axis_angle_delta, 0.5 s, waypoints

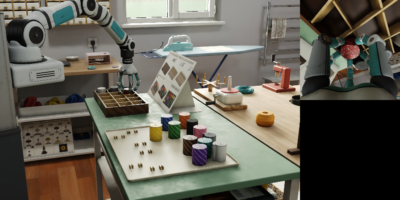R 689 253 872, 0 0 -100, 31 95 -1, 55, tips 0 -36 146, 34 -12 147, 21 29 146, -21 29 146, -34 -11 146. Base. Camera -382 -1441 1396, 56 78 -28, 81 -59 -1

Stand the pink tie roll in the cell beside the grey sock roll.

position: -0.6 -3.7 4.7; rotation: -0.02 -0.03 -1.00 2.5; gripper: 6.2; thumb: 0.0 -0.4 0.0; index: 0.3 0.0 0.0; middle: 0.2 0.3 0.0; ring: -0.2 0.3 0.0; little: -0.3 -0.1 0.0
base: 0.0 0.0 0.0
